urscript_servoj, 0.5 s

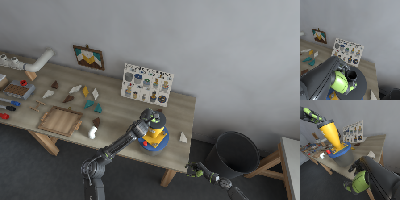R joints -5 86 -13 118 135 -23 5, 412 -235 165, -3 85 -53, 100 4 1, 17, tips 15 24 124, 15 70 125, 6 44 74, -10 41 66, -22 40 59. L joints 94 17 -64 76 55 -71 94, 651 -24 392, 26 -65 -71, -93 -36 0, 17, tips 16 -24 124, 15 -68 125, 7 -45 62, -11 -42 56, -22 -42 51. Torso joints 401. Base. Camera 81 88 1314, 60 -7 -80, -1 -100 7
servoj([-0.0815, 1.4978, -0.2291, 2.0618, 2.3487, -0.3947, 0.0867]) # right
rq_move(209) # right
set_thumb([0.015, 0.024, 0.124]) # right
set_index([0.015, 0.070, 0.125]) # right
set_middle([0.006, 0.044, 0.074]) # right
set_ring([-0.010, 0.041, 0.066]) # right
set_little([-0.022, 0.040, 0.059]) # right
servoj([1.6446, 0.2899, -1.1255, 1.3256, 0.9594, -1.2416, 1.6415]) # left
rq_move(209) # left
set_thumb([0.016, -0.024, 0.124]) # left
set_index([0.015, -0.068, 0.125]) # left
set_middle([0.007, -0.045, 0.062]) # left
set_ring([-0.011, -0.042, 0.056]) # left
set_little([-0.022, -0.042, 0.051]) # left
set_torso([0.401])
set_base([0.000, 0.000, 0.0000])

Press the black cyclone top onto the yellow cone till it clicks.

set_ring([-0.010, 0.041, 0.065]) # right
set_little([-0.021, 0.040, 0.059]) # right
servoj([1.6254, 0.2981, -1.1292, 1.3431, 0.9457, -1.2333, 1.6507]) # left
rq_move(249) # left
set_thumb([0.019, -0.060, 0.110]) # left
set_index([0.021, -0.034, 0.110]) # left
set_middle([0.007, -0.044, 0.063]) # left
set_ring([-0.011, -0.043, 0.056]) # left
set_little([-0.021, -0.041, 0.052]) # left
set_base([0.000, 0.000, 0.0001])
